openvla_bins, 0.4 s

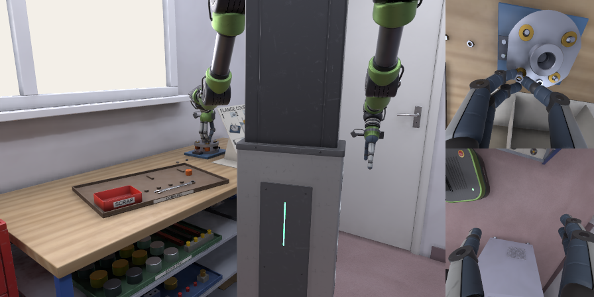R 631 55 1449, 1 97 23, 35 -22 91, 126, tips 0 -75 146, 12 74 147, -12 74 147. L -75 -50 1709, 1 97 23, 56 -20 80, 1, tips 0 11 145, 12 -12 147, -12 -3 145. Base. Camera 436, -1 -97 -23

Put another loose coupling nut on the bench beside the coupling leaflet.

128 128 128 128 128 128 255 128 128 128 128 128 128 128 128 128 128 121 126 128 128 128 0 128 128 128 128 128 128 128 128 128 128 128 128
